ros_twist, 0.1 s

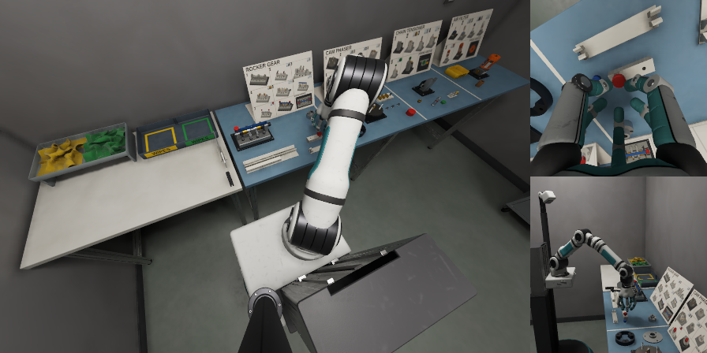R 544 -407 81, 1 0 -100, 97 23 1, 40, tips 0 -28 146, 26 -9 146, 16 23 147, -16 23 147, -27 -8 147. Base. Camera 4 158 783, 46 -20 -87, -39 -92 0

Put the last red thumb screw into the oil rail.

twist: {linear: {x: -0.031, y: 0.018, z: -0.087}, angular: {x: 0.00, y: 0.00, z: 0.00}}
gripper: {position: 0.040}
thumb: {thumb_x: 0.000, thumb_y: 0.000, thumb_z: 0.000}
index: {index_x: 0.000, index_y: 0.000, index_z: 0.000}
middle: {middle_x: 0.000, middle_y: 0.000, middle_z: 0.000}
ring: {ring_x: 0.000, ring_y: 0.000, ring_z: 0.000}
little: {little_x: 0.000, little_y: 0.000, little_z: 0.000}
cmd_vel: {linear: {x: 0.000, y: 0.000}, angular: {z: 0.00}}
